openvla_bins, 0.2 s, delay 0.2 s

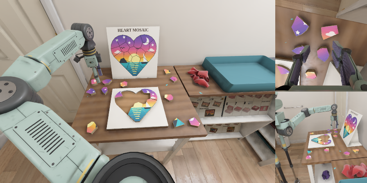R -238 -88 648, 1 70 71, -23 -69 69, 58. Base. Head -5 46. Camera 1317, 0 -70 -72

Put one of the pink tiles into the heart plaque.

122 130 133 128 126 126 123 128 128 128 128 128
